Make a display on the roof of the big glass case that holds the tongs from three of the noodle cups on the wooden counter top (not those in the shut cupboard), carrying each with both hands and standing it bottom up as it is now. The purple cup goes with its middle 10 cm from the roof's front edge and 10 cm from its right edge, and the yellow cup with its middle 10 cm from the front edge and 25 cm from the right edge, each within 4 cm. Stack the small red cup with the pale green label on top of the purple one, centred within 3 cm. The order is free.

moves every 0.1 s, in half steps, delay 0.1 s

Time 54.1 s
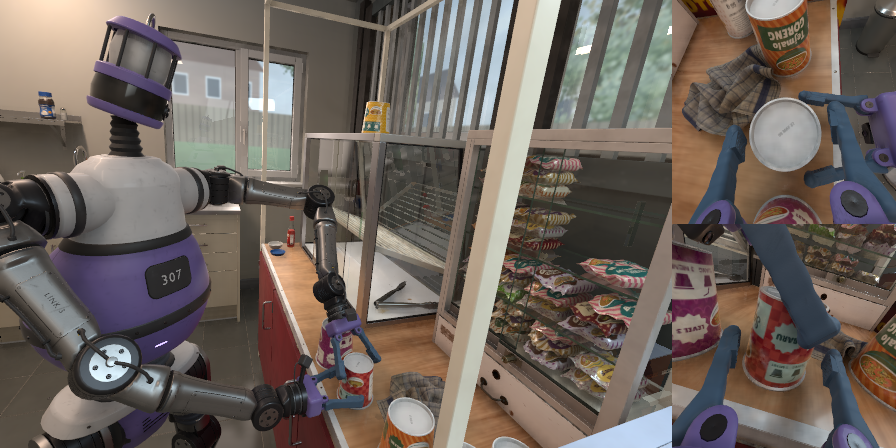C514 R522646419589506545545500411100e408602368 L526636419542571443420500441100e489551514

R507500504
L500500500
R502502499
R502502499500500500476
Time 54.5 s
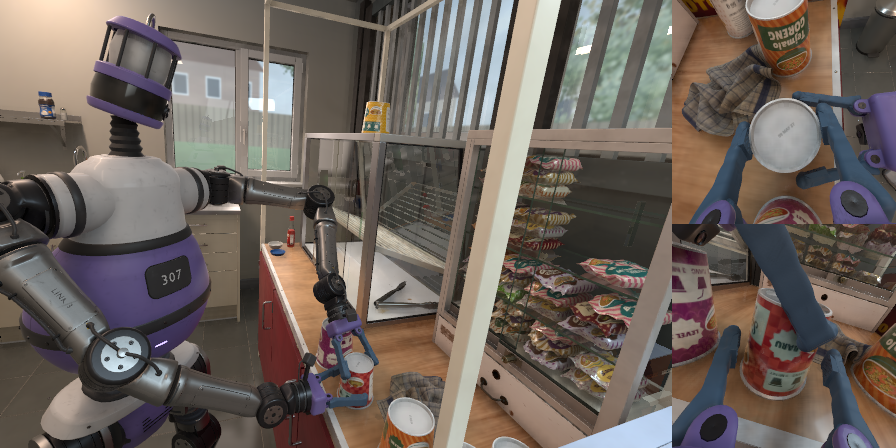C514 R523646420589506545545500411100e410600371 L526637419542571443420500441076e489551514

hold
hold
hold
R501500498
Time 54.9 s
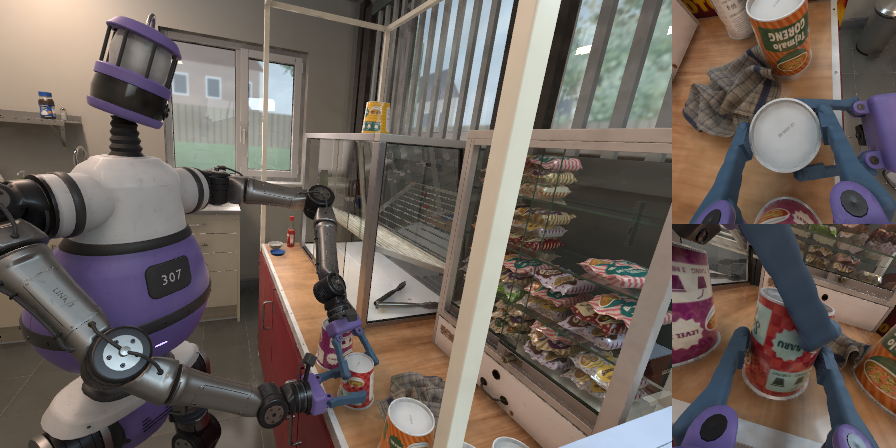C514 R523646420589506545546500411080e411600372 L526636418542570443420500441076e489551514

hold
R501500498500502500495
hold
hold
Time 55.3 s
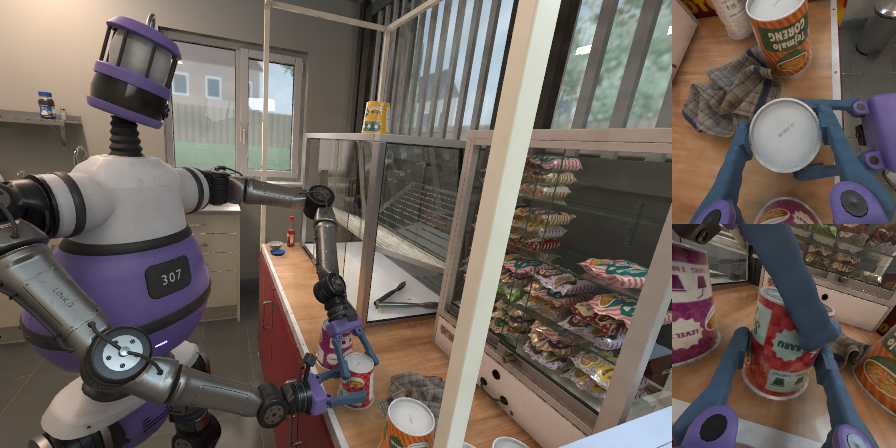C514 R523646420589506545545500411080e411600372 L526636418542570443419500441076e489551514

R502488499 L499490502
R502476499 L499478502
R501464498 L498466501
R499456498 L498458501
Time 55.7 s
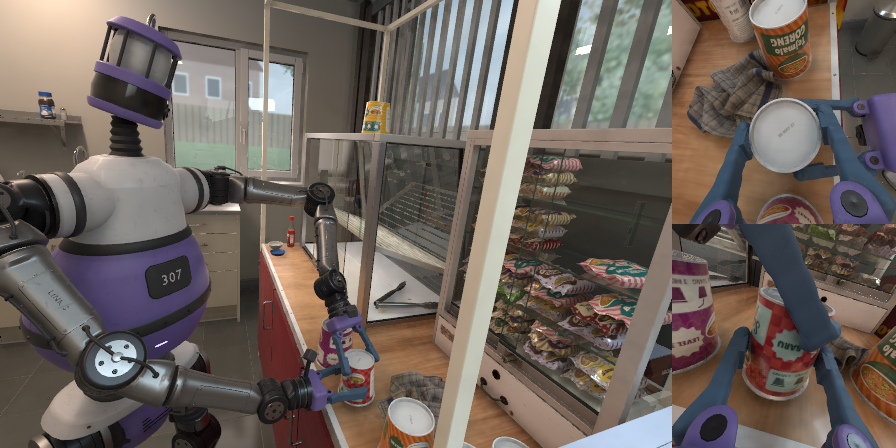C514 R524643420589507545545500411080e410601369 L526633419542570443419500441076e490549514

R501448502 L497448503
R499440504500500500500 L498442507500498500500
R498430507 L494432508
R496422509502498499500 L495424512500496500500
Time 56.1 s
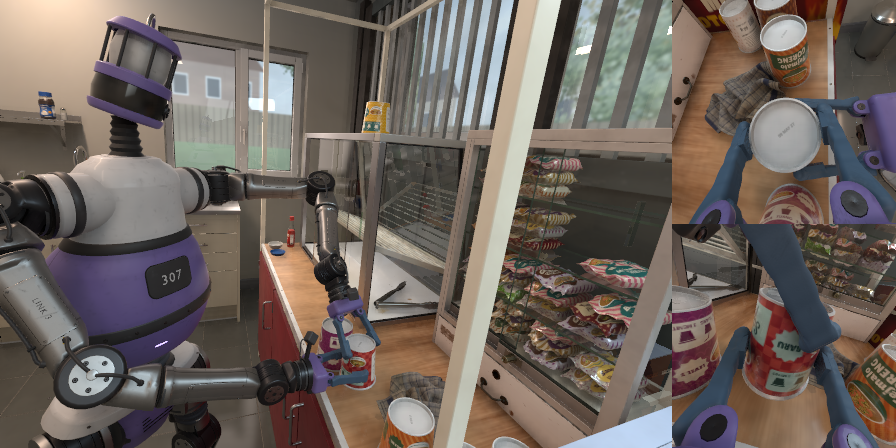C514 R523631421589508545545499411080e406603363 L526621420542571443420500440076e490539516

R494420514502496499500 L493422519500494500500e487462535
R490422524502492499500 L489424526498492501500
R487426535502490499500 L486428537498490501500
R484434544504488499500 L482436547498488501500e474488562
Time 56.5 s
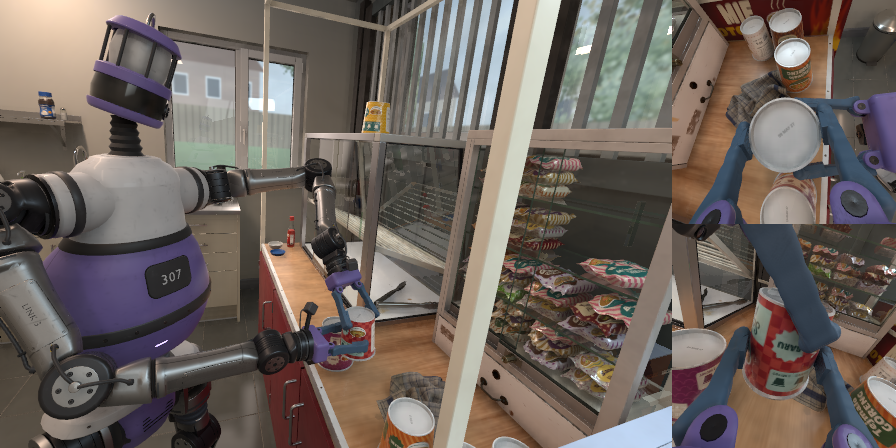C514 R521614426587508549549499413080e402605363 L524604425545571446423500437076e487529524

R479448556504486501500 L479450558498486501500e469504573
R476464567502486501500 L476466569498486501500
R475484572502486499500 L473486574500484500500
R473502572502484499500 L473504574500484500500
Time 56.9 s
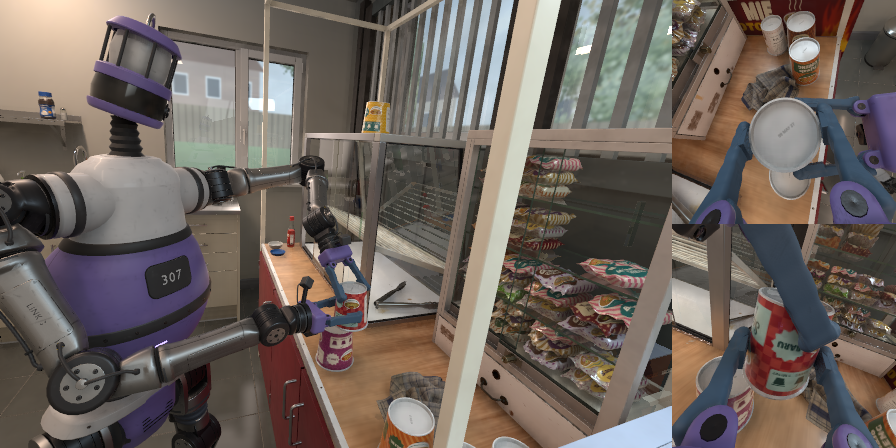C514 R516604439581507558558499419080e402606366 L519594438550571451430500429076e480527538

R476520563502484501500 L476522563498484501500
R481532551502486501500 L481536551500488500500
R489538534 L487540535500494500500e482536526
R492538523 L492540523501498502500e488532518
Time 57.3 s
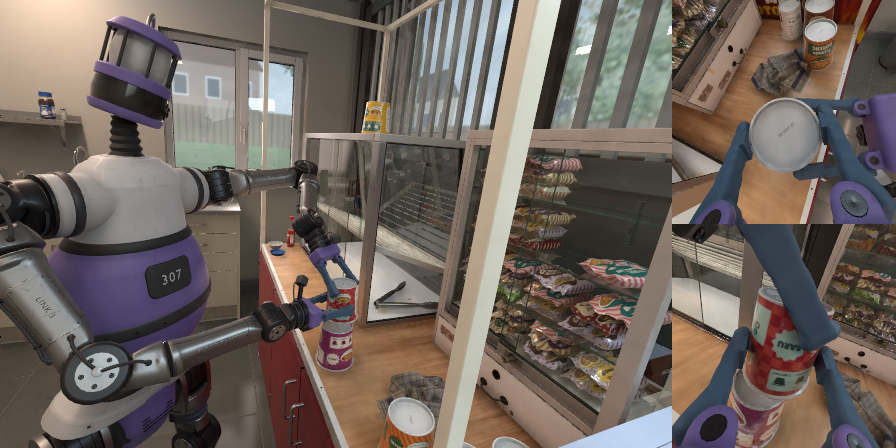C514 R511609452575507566566500425080e406603366 L514599451556570456438500422076e473533550

R495534512 L495536512
R499528504 L497530505
R501520502 L499522502
R501512502 L498514501
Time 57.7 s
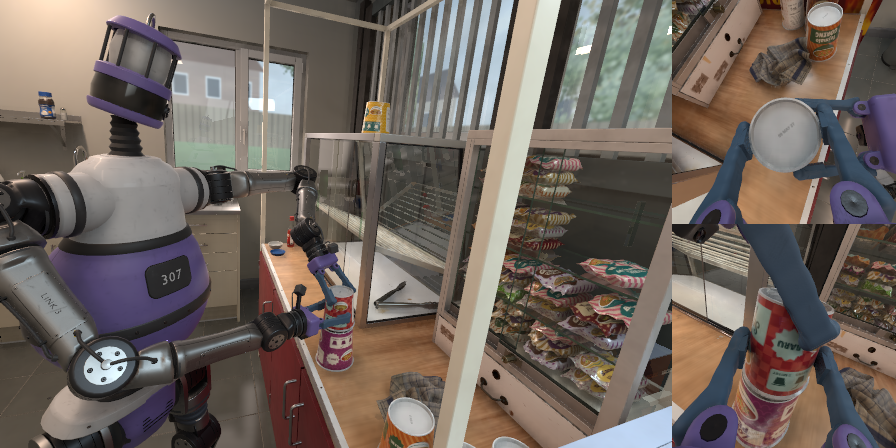C514 R510616454574507566567500425080e408602367 L513606454556570456438500421076e471538552

hold
hold
R502502499 L500504500
hold
L500500500500500500500
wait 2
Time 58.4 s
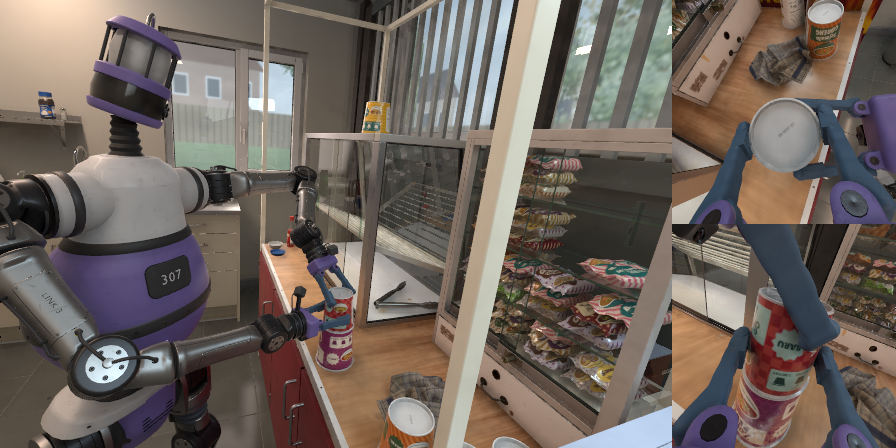C514 R510617455574507566567500425080e408601367 L513607454556570456438500421076e472538552

hold
hold
R500500500
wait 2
R500500500498500501520 L500500500500500500524
hold
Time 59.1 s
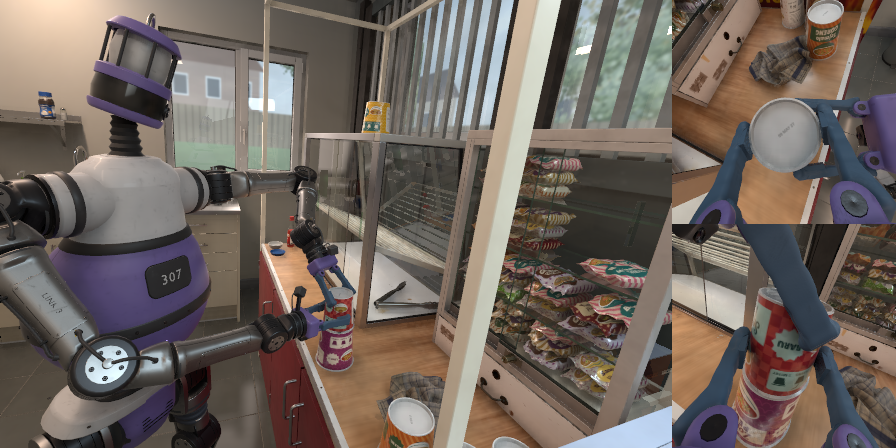C514 R510617455575507566566500425080e408601367 L513607454556570456438500421076e472538552

hold
R500500500 L500500500
hold
R498500499 L498500501
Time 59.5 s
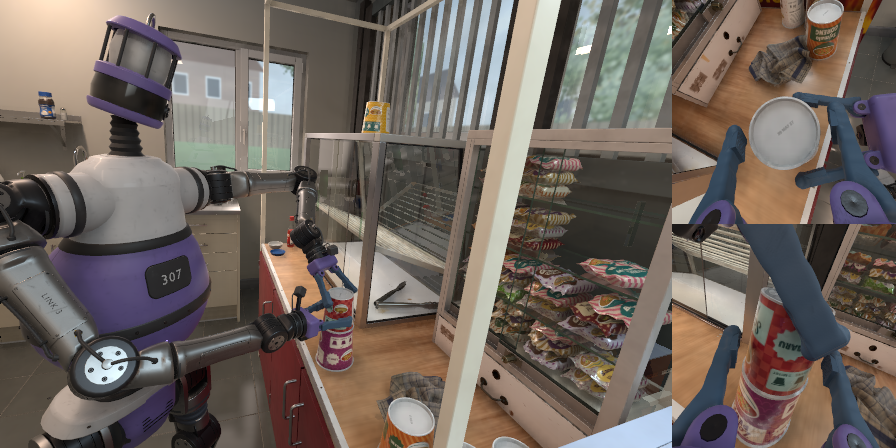C514 R510617454575507566566500425100e408602367 L513607454556570456438500421100e472538552

R495500497 L497500503
R489500491 L488498510
R483502484 L476496519
R475510478 L466492526
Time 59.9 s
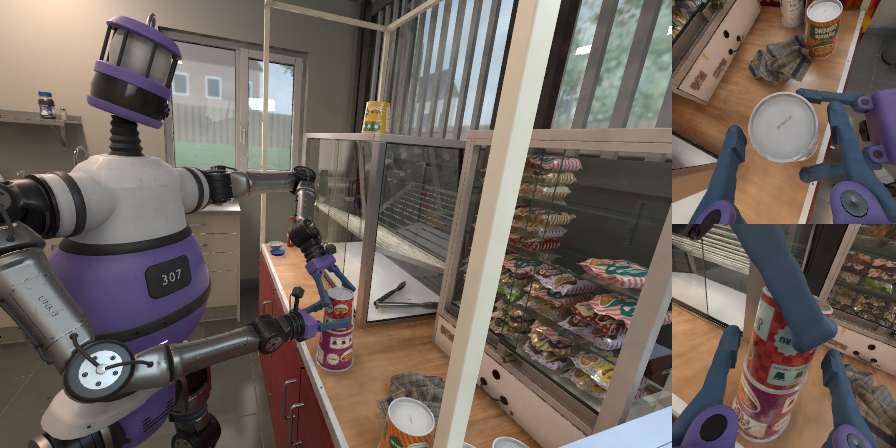C514 R508617453575508566566500425100e406603366 L511607455556570456438500421100e471539553

R468520474502502499500 L457492533498500499500
R466534474501504498500 L458504535491502490500
R467552478501506498500 L463520531484502480500
R475564484502506499500 L474538524481502476500
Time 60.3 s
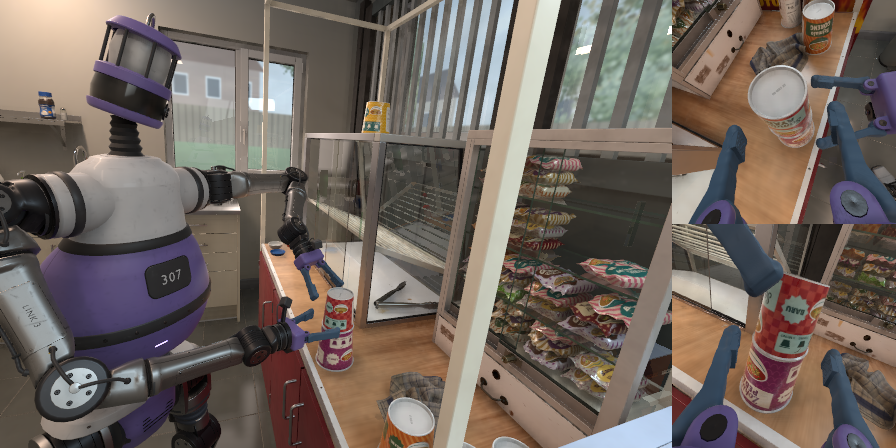C514 R501624447576507565565500424100e399608362 L502607463559565453438500422100e461541562

R488566493500506500500e494502500 L482550518481502476500e482532511
R496564499500508500500e496508522 L491560511480502474500e499540496
R501556504e497510532 L495568505480502474500e517548480
R502548506500504500500e504504528 L500566500478502475500e529552469
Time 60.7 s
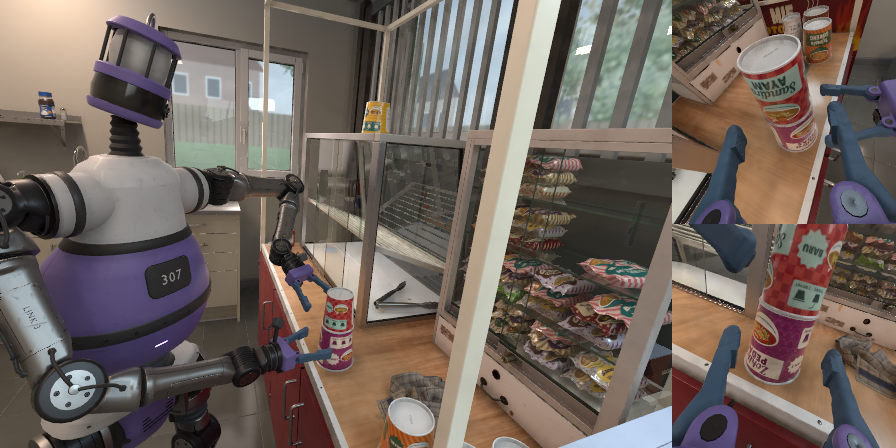C514 R499638446579506561561500420100e395610364 L499619466569545444437500422100e457549565

R505538505500506500500e509500523 L503556495481504478500
R505524505e507498519 L504544493487504483500
R502512501 L507532494490500488500
R500502500 L505520495494500493500
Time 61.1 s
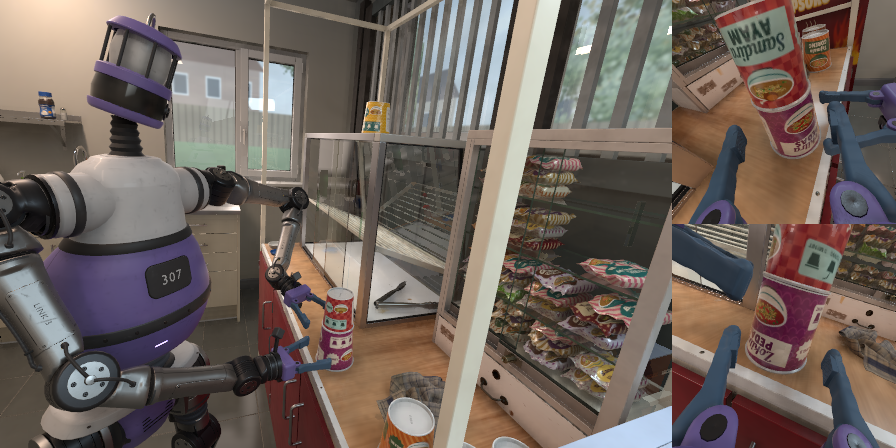C514 R499645447581506558559500419100e397610369 L500631465574527438435500424100e463559558

L503508497
L502502499
R500500500
hold
L505500496
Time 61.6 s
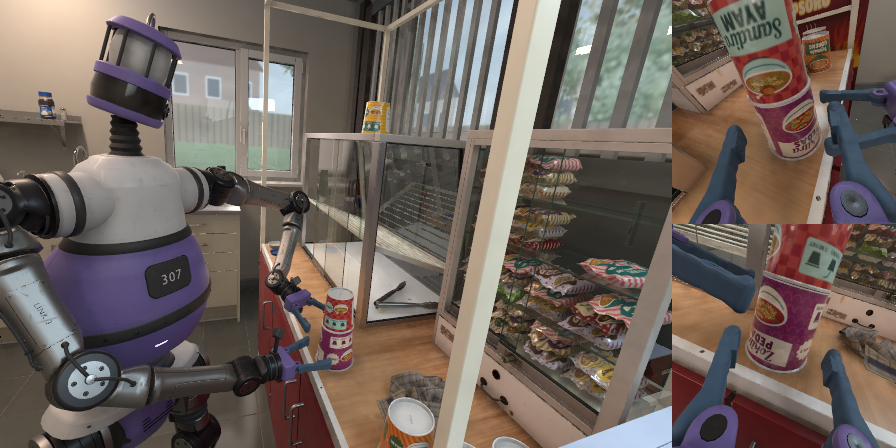C514 R499645447581506558558500419100e397610369 L500633465574524437435500424100e464562556

L515500487
L525502478
L532502472
L533502470
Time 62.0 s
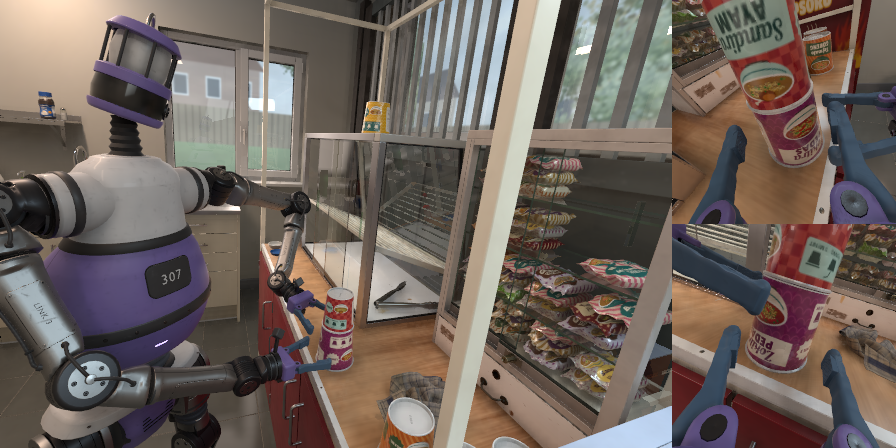C514 R499645447581506558558500419100e397610369 L504633462574524437435500424100e466563554

L534500472
L527500478
Re512492492 L511500488
Re521484488
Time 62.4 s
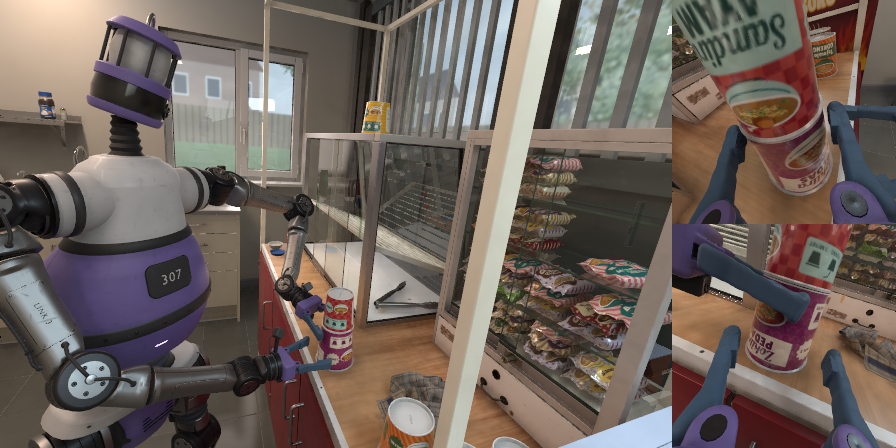C514 R499645447581506558558500419100e397610369 L511633456574524437435500424100e469565549

Re525480487
Re527478486
Re530478487
Re530474489
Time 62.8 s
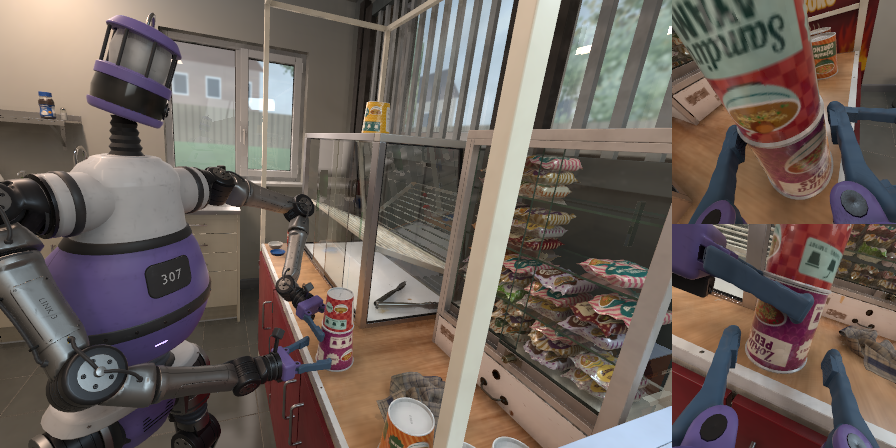C514 R499645447581506558558500419100e402606366 L511633456574524437435500424100e469565549

Re531472493
R503500503e533472499 L502500499
R513500511e529478515 L509500493
R526500518 L517500487
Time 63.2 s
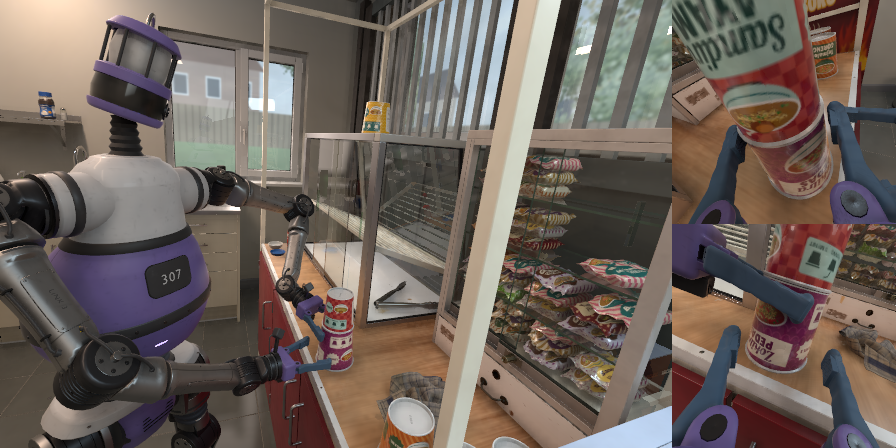C514 R500645447581506558558500419100e409600365 L511633456574524437435500424100e469565549

R532502524500500500500 L515500487
R531502522 L508500491
R518498513e521482529
R505498505e519480509
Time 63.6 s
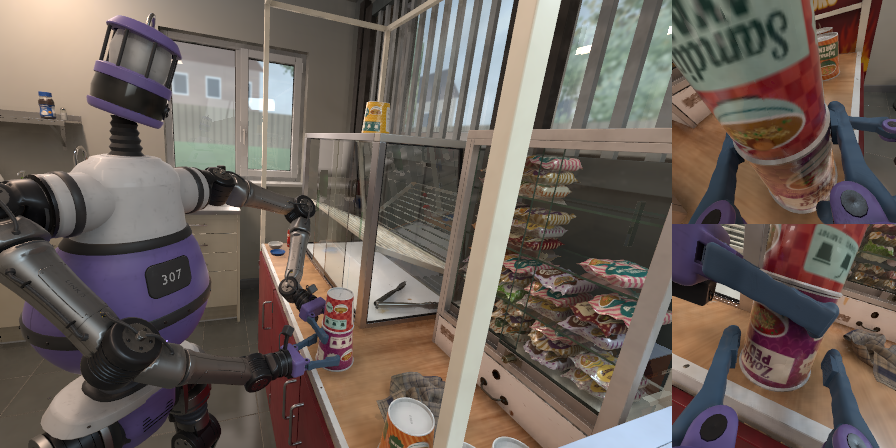C514 R506645452581505558559500419100e414597374 L514633453574524437435500424100e470566547

Re514486504 L500500500500500500483
R505502503 L502500499
R510500507
R509500508
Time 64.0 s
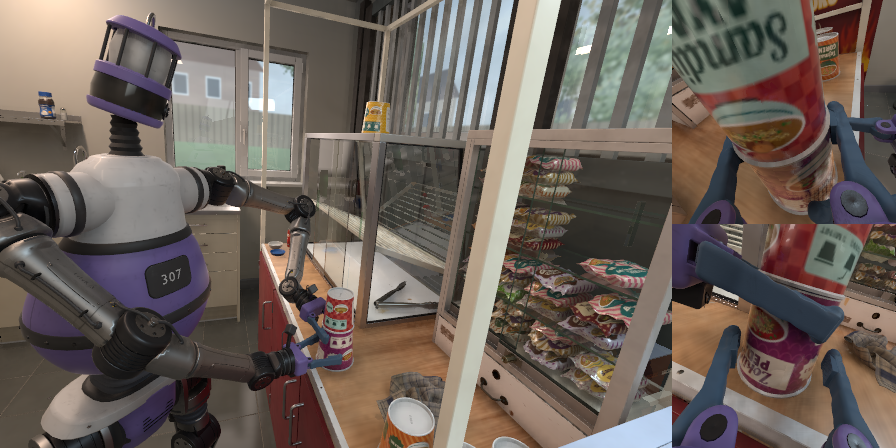C514 R507645452581505558558500419100e417594376 L514633453574524437435500424097e471566547

hold
hold
R500500500500500500491
R502500499
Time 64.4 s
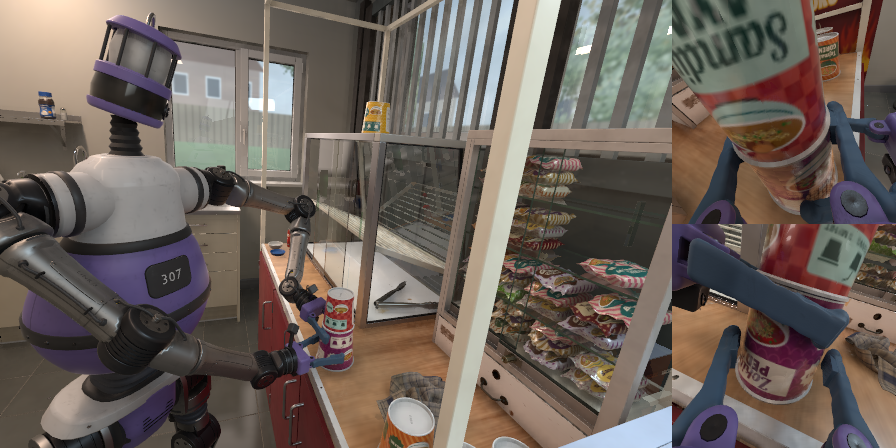C514 R508645453581505558558500419100e417593378 L514633453574524437435500424097e471566547

hold
hold
hold
hold
R500500500500500500497
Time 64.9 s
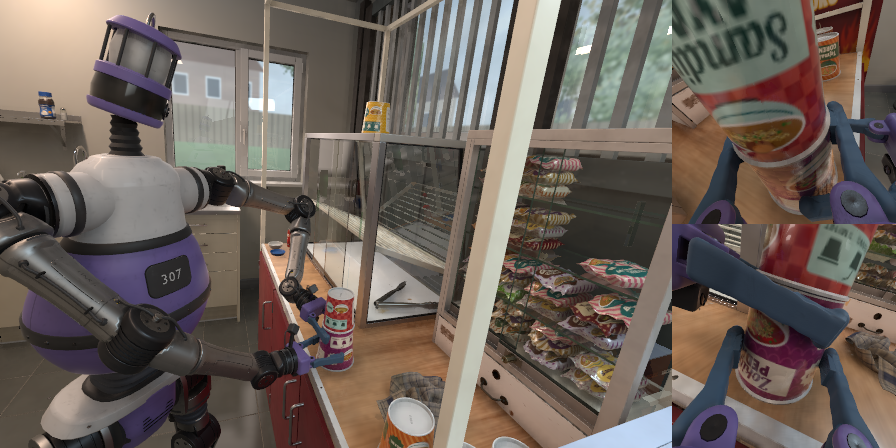C514 R508645453581505558558500419093e417593378 L514633453574524437435500424097e471566547

hold
Re507492502
Re516486506
Re517482508
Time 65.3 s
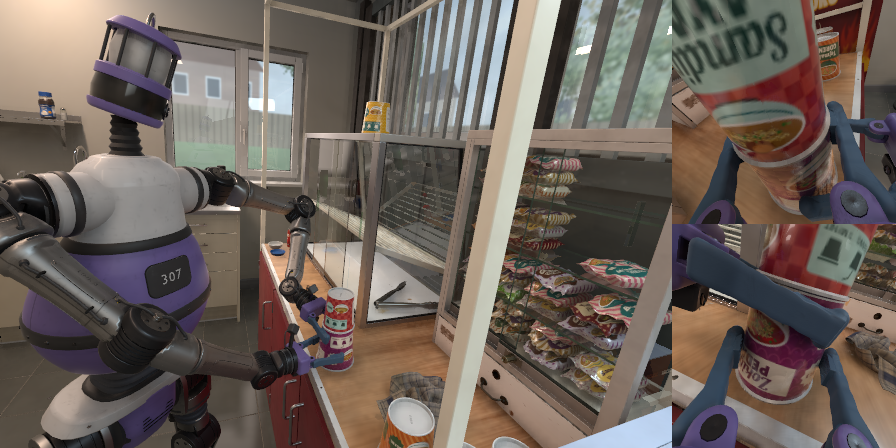C514 R508645453581505558558500419093e418593378 L514633453574524437435500424097e471566547

R501500502e515482510
R502498501e515482508 L499498498
R502488499e514480498 L499488498e504490501
R502476499e515476487 L499476498
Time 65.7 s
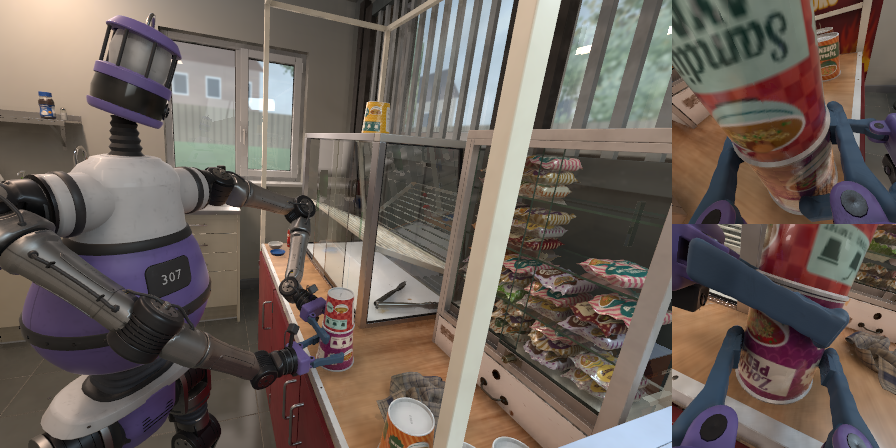C514 R508645453581505558558500419093e421589379 L514633453574524437435500424097e471566547

R503462497e518472474 L501462496
R505450495e519468465 L502450493
R507436494499498498500e519458459 L506436492500498500500
R509424493499496498500 L508426491498496501500
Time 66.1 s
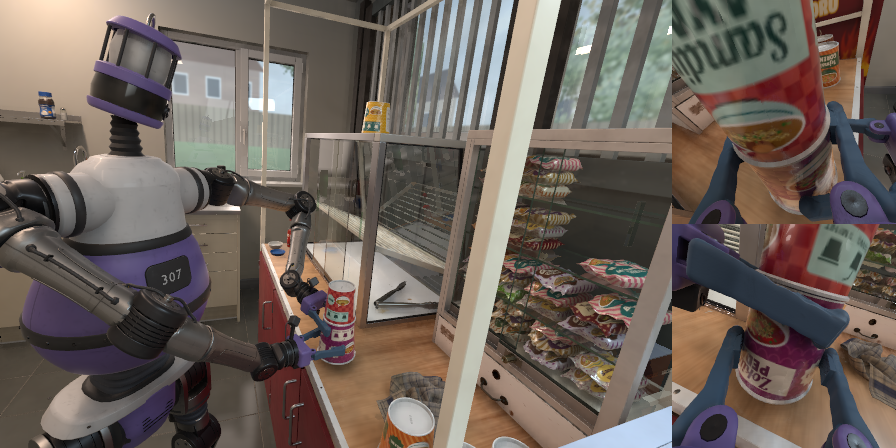C514 R509637453581506558558500419093e425582374 L515625453574524438435501424097e470561549

R510416493500494500500 L509416493498496501500
R511412495 L509412493500496500500
R511410495500496500500e517436466 L509410493
R510410497500494500500e514436469 L507410496498498501500
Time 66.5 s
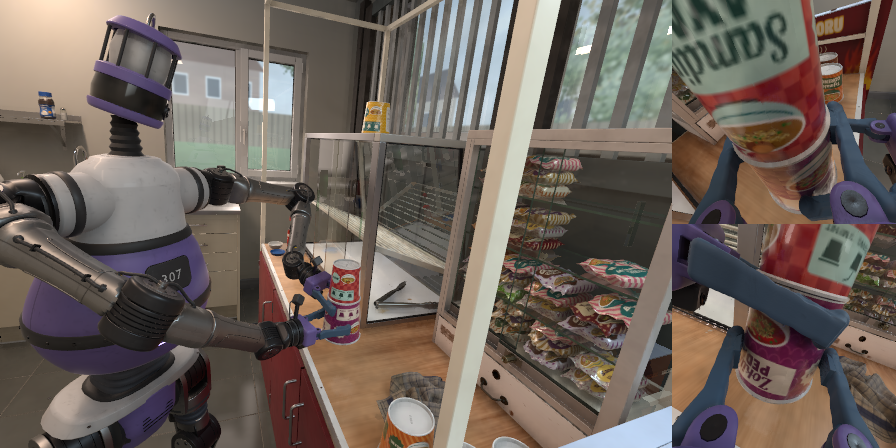C514 R511619451580506560560500420093e429571364 L517608451576525440438501422097e469554554

R508410498e511436472 L506410498498498501500
R506410500502496499500e508436477 L506410498498498499500
R507410502e508436485 L504410501498498499500
R507410504500496500500e504432484 L505410503498498501500
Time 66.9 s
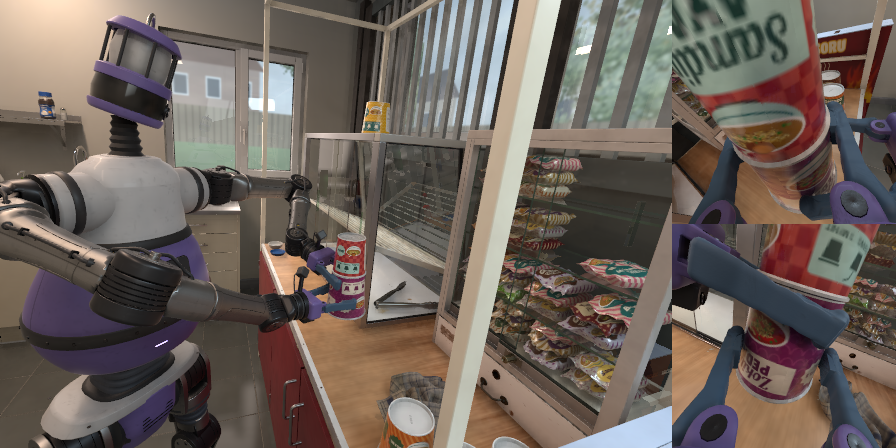C514 R513600450578506562562500422093e432556358 L518588451577525442440501420096e466547558

R505410505500496500500e503436489 L505410503498498501500
R505408505502496499500e500436494 L503410503498498501500
R505410509502496499500e499436498 L504410505498496501500
R505410509500496500500e495434497 L502410506
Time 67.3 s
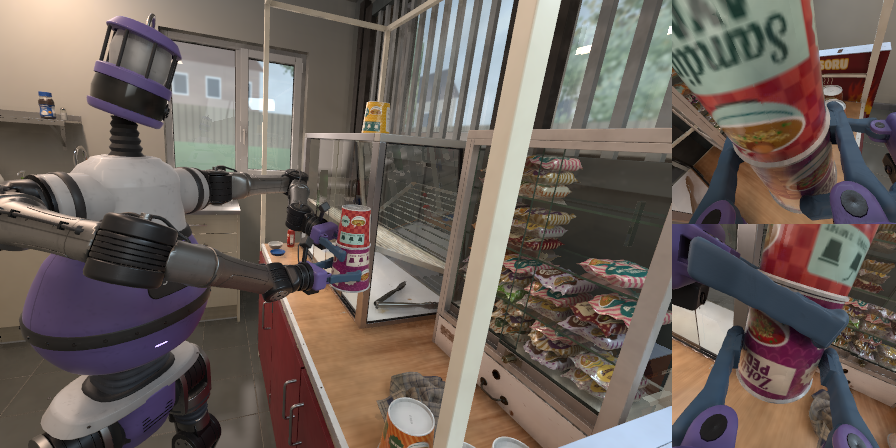C514 R514580451577505564564500423093e432541356 L520568452578525443441500419096e462541561

R503410512e495436504 L502410508498498499500
R503410512e491434505 L502410508498498499500
R504408513502496499500e490436507 L503410510
R504410513 L501410512498496501500
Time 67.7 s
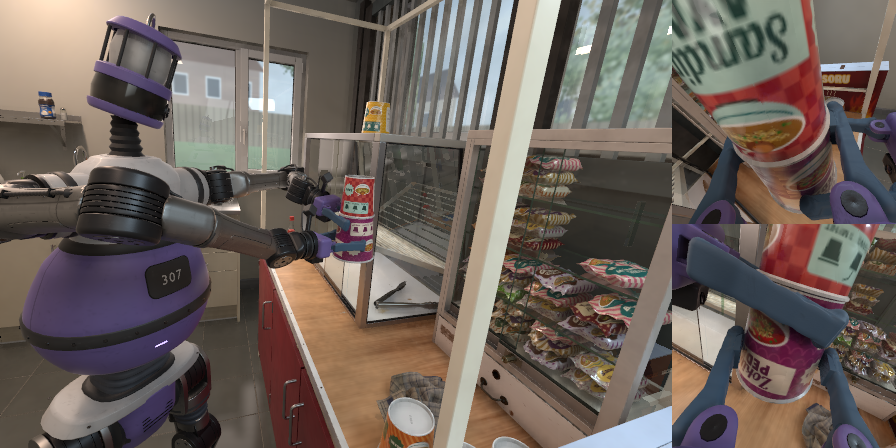C514 R514560453576506565565500424093e431525356 L520548453579524444442501418096e460537563

R502410514500496500500 L501410512
R502410516 L501412512498498501500
R503410518 L500410515498498501500
R501410518502496499500 L501412516498496501500
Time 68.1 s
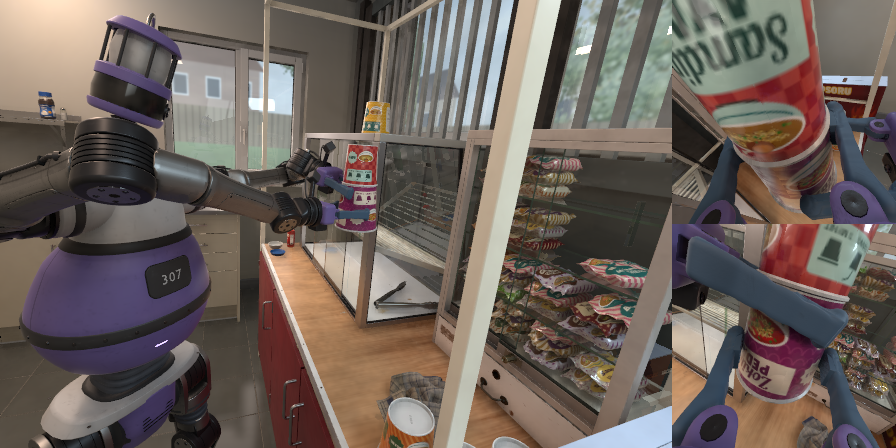C514 R515540456574506567567500426093e428511359 L520528456580525446444501417096e460533563

R501410518 L501412516e504474493
R502412520 L501412516498496501500e504470491
R500412523500498500500 L500412521e504470491
R501412525500496500500 L500412521498496501500
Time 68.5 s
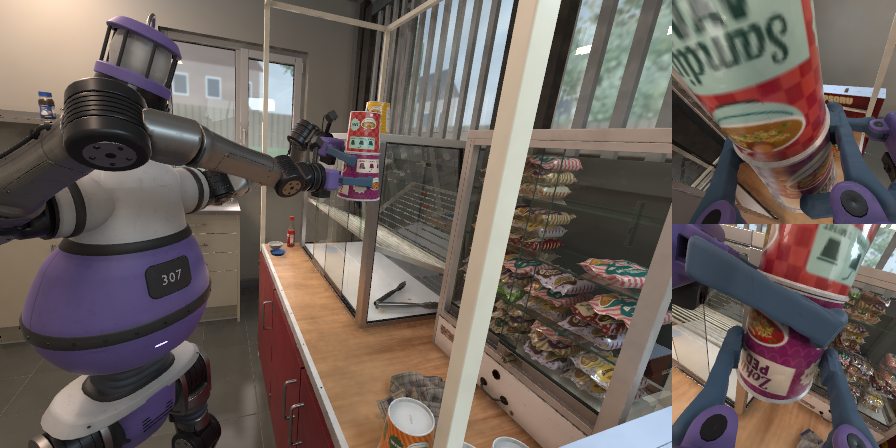C514 R515521460573505568568500427093e423500363 L520509460581525447445501416096e460528561

R501412525 L500412523498496501500
R499414527502498499500 L500414523498496501500
R499414532502498499500 L499414527
R499416534500498500500 L499418532498496499500
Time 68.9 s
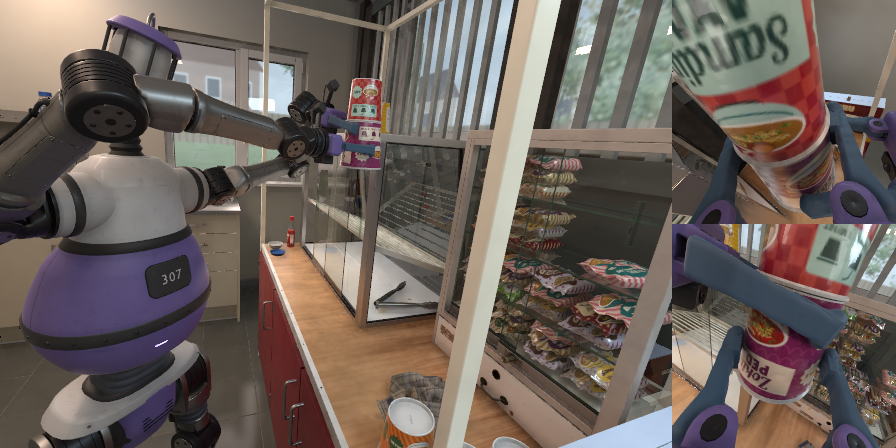C514 R515501465572505570570500428093e418491370 L520489466582525449447501415096e462521559

R498422536500496500500 L499422534498494499500
R498430538 L500430535e495470491
R500444537502498499500 L502444535498494501500
R500458537502498499500 L500458535
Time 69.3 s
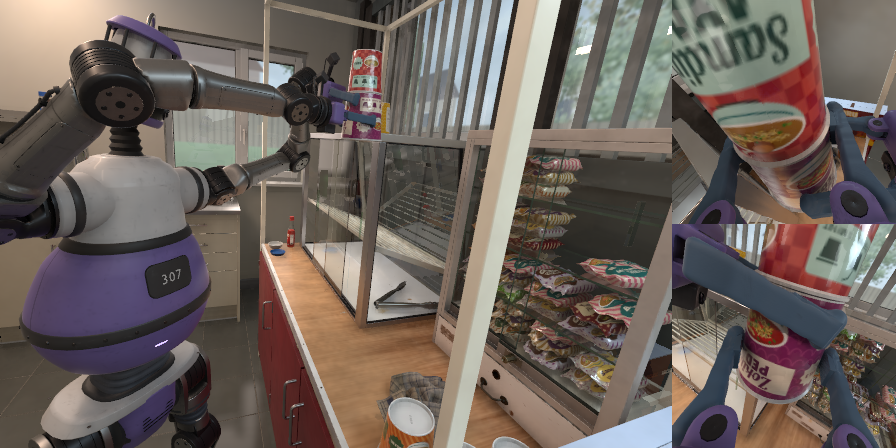C514 R514484472570506571571500430093e415486380 L519472473583524450448501414096e462515556

R501472531502498499500 L502474529
R501486525 L502486522496496501500
R500494515 L503494512
R502500506500500500500
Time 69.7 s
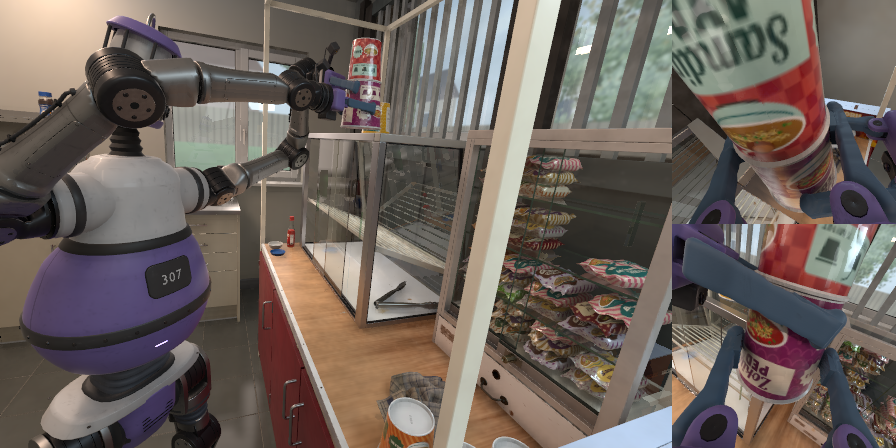C514 R514477479569505573573500431093e415486388 L519465480584524452450501413096e461514557

hold
hold
R500500500 L502502499
L502502499
